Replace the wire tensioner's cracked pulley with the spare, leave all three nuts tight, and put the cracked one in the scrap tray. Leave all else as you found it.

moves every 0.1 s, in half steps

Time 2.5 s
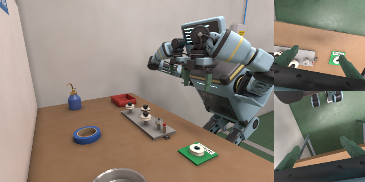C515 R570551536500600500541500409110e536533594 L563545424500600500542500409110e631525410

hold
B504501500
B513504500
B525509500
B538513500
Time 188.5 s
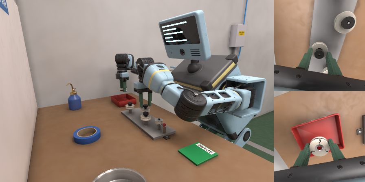C515 R476573524501600499542499409048e501543593 L510576455499600499412499453037e550555398

L500500500500440500500
L502500499500440500500
L500500500500440500500
L500500500500454500500
L500500500500478500500
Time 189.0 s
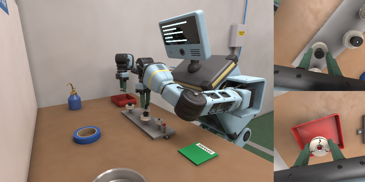C515 R476573524501600499542499409048e501543593 L510576455500600499445499417037e550555398

hold
hold
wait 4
L500500500500500500496
hold
L500500500500500500496
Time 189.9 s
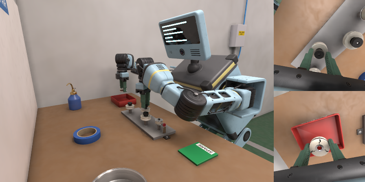C515 R476573524501600499542499409048e501543593 L510576455500600499445499416033e550555398

L500500500500500500496
hold
L501500502500500500496
hold
L500500500500500500496
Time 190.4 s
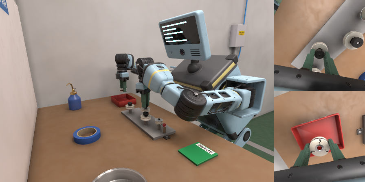C515 R476573524501600499542499409048e501543593 L510576455500600499445499416025e550555398

hold
L500500500500500500496
hold
L500500500500500500496
L500500500500500500505
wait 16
L500500500500518500500
L500500500500550500500
L500500500500572500500
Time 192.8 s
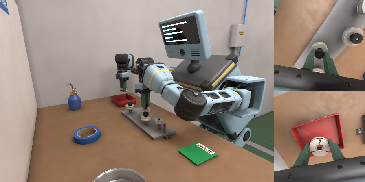C515 R476573524501600499542499409048e501543593 L510576455500600499431499427023e550555398

L500500500500578500500
L500500500500578500500
L500500500500578500500
L500500500499578498500
L500500500499578498500
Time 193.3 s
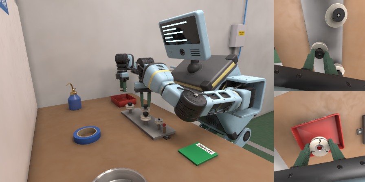C515 R476573524501600499542499409048e501543593 L510576455499600499400499493023e550555398

L500500500500578500500
L500500500500578500500
L500500500500578500500
L500500500500578500500
L500500500499578498500
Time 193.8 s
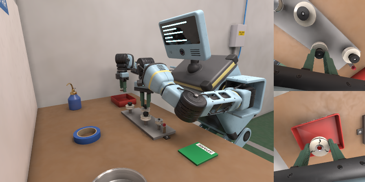C515 R476573524501600499542499409048e501543593 L510576455499600500422499563023e550556398

L500500500499578498500
L500500500500578500500
L500500500500580500500
L500500500500580500500
L500500500500578500500
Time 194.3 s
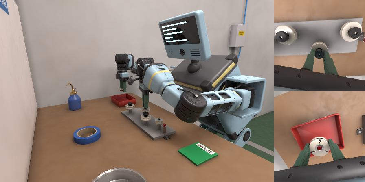C515 R476573524501600499542499409048e501543593 L510576455499600500486499599023e550556398

L500500500499578498500
L500500500499578498500
L500500500500578500500
L500500500500560500500
L500500500500528500500
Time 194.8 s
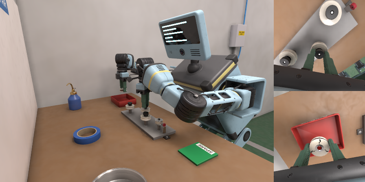C515 R476573524501600499542499409048e501543593 L510577455500600500552500585023e550556398

hold
hold
L500500500500500500515
L500500500500500500514
hold
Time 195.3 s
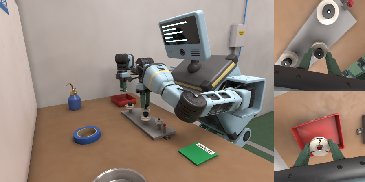C515 R476573524501600499542499409048e501543593 L510577455500600500555500584037e550556398

hold
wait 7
L500500500500486500500
L500500500500462500500
L500500500500446500500
L500500500500440500500
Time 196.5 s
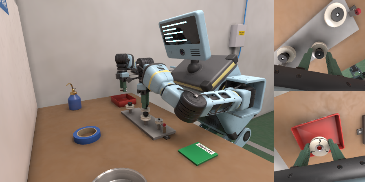C515 R476573524501600499542499409048e501543593 L510577455500600500538500593037e550556398

L500500500500440500500
L500500500500440500500
L500500500500440500500
L500500500500440500500
L500500500500438500500
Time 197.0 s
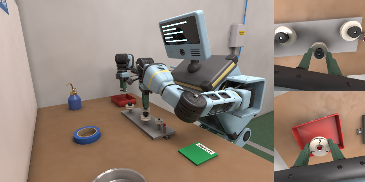C515 R476573524501600499542499409048e501543593 L510577455500600500481499598037e550556398

L502500499500440500500
L502500499498440501500
L500500500498438501500
L500500500500440500500
L500500500500440500500
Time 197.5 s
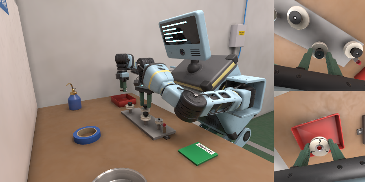C515 R476573524501600499542499409048e501543593 L510577455499600500426500567037e550556398

L500500500500440500500
L500500500500440500500
L500500500500440500500
L500498500500440500500
L500498500500440500500
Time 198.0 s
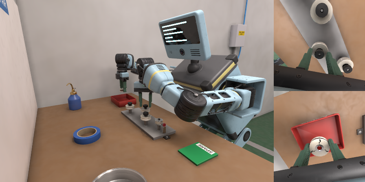C515 R476573524501600499542499409048e501543593 L510577455499600499401500516037e550555398

L500500500501440502500
L500500500501440502500
L500500500500438500500
L500500500500438500500
L500500500500440500500
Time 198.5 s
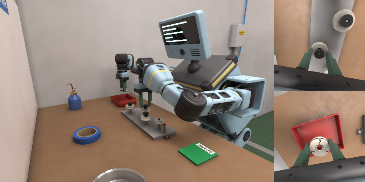C515 R476573524501600499542499409048e501543593 L510576455499600499409499458037e550555398

L502500499500440500500
L502500499500440500500
L500500500500440500500
L500500500500454500500
L500500500500478500500
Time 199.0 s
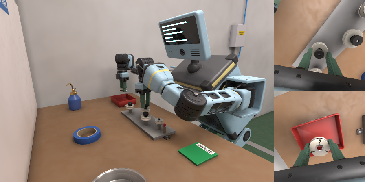C515 R476573524501600499542499409048e501543593 L510576455500600499443499418037e550555398

hold
hold
L500500500500500500500
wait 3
L500500500500500500496
hold
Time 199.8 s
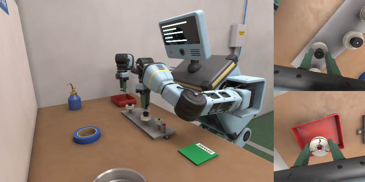C515 R476573524501600499542499409048e501543593 L510576455500600499445499416033e550555398

L500500500500500500496
hold
L500500500500500500496
hold
L500500500500500500496
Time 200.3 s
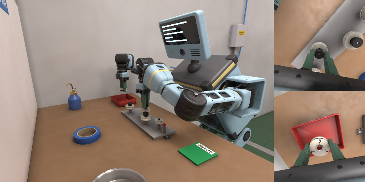C515 R476573524501600499542499409048e501543593 L510577455500600499445499416024e550555398

hold
L500500500500500500496
hold
L500500500500500500496
L500500500500500500505
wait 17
L500500500500518500500
L500500500500550500500
L500500500500572500500
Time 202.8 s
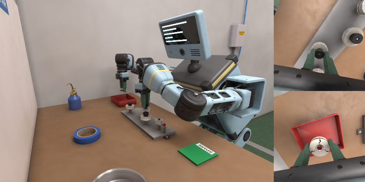C515 R476573524501600499542499409048e501543593 L510577455500600499431499428023e550555398

L500500500500576500500
L500500500500578500500
L500500500500578500500
L500500500500578500500
L500500500500578500500
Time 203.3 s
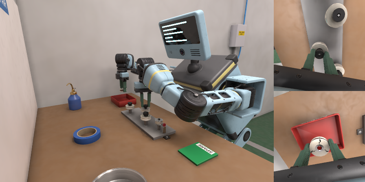C515 R476573524501600499542499409048e501543593 L510577455499600499400499493023e550555398

L500500500500578500500
L500500500499578498500
L500500500499578498500
L500500500500578500500
L500500500500578500500
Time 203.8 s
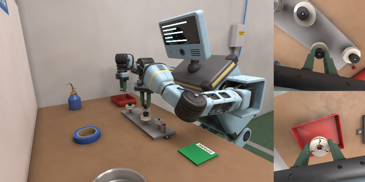C515 R476573524501600499542499409048e501543593 L510577455499600500422499563023e550556398

L500500500500578500500
L500500500500578500500
L500500500500578500500
L500500500500578500500
L500500500499578498500
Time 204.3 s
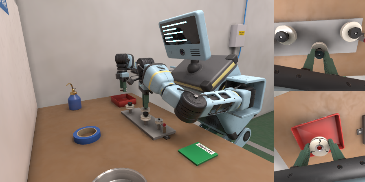C515 R476573524501600499542499409048e501543593 L510577455499600501486499599023e550556398

L500500500499578498500
L500500500500578500500
L500500500500578500500
L500500500500560500500
L500500500500528500500
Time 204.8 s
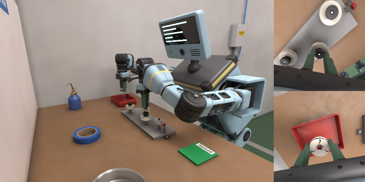C515 R476573524501600499542499409048e501543593 L510577455500600501552500585023e550556398

hold
hold
L500500500500500500514
hold
hold
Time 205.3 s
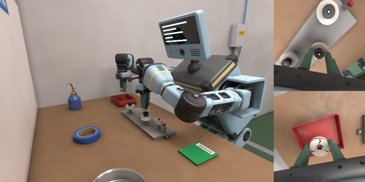C515 R476573524501600499542499409048e501543593 L510577455500600501555500584038e550556398

hold
hold
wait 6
L500500500500486500500
L500500500500462500500
L500500500500444500500
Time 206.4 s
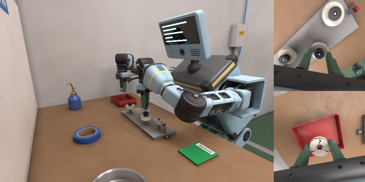C515 R476573524501600499542499409048e501543593 L510577455500600500538500592037e550556398

L500500500500440500500
L500500500500440500500
L500500500500440500500
L502500499500440500500
L502500499500438500500
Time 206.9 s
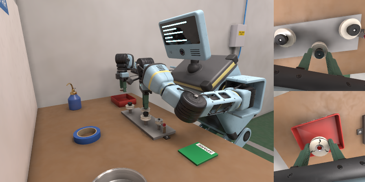C515 R476573524501600499542499409048e501543593 L510577455500600500486499599037e550556398

L500500500500440500500
L500500500500440500500
L500500500500440500500
L500500500500438500500
L500500500498440501500
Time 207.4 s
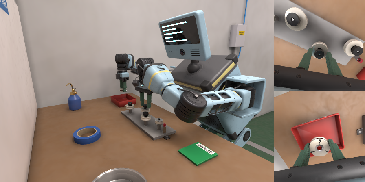C515 R476573524501600499542499409048e501543593 L510577455499600500430499571037e550556398

L500500500498440501500
L500500500500440500500
L500500500500440500500
L500500500500440500500
L500500500500440500500
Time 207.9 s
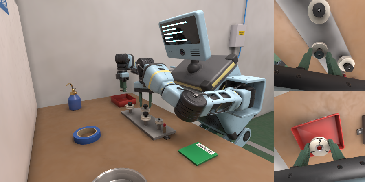C515 R476573524501600499542499409048e501543593 L510577455499600499402499521037e550556398

L500500500500440500500
L500498500500440500500
L500498500500440500500
L500500500501440502500
L502500499501438502500
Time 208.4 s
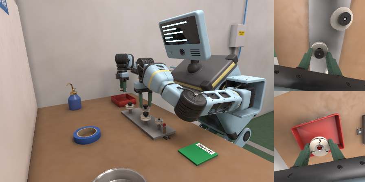C515 R476573524501600499542499409048e501543593 L510577455499600499407499464037e550555398

L502500499500438500500
L500500500500440500500
L500500500500440500500
L500500500500440500500
L500500500500454500500
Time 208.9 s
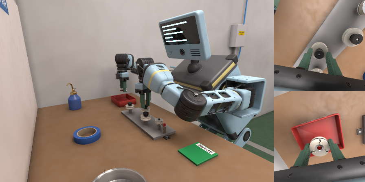C515 R476573524501600499542499409048e501543593 L510577455500600499441499419037e550555398

L500500500500478500500
hold
hold
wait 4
L500500500500500500496
hold
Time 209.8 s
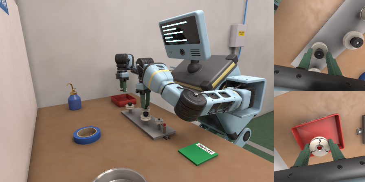C515 R476573524501600499542499409048e501543593 L510577455500600499445499416037e550555398

L500500500500500500496
L500500500500500500496
hold
L500500500500500500496
hold
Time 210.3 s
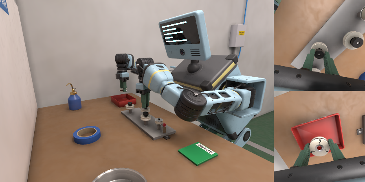C515 R476573524501600499542499409048e501543593 L510577455500600499445499416025e550555398

L500500500500500500496
hold
L500500500500500500496
hold
L500500500500500500496
L500500500500500500505
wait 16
L500500500500518500500
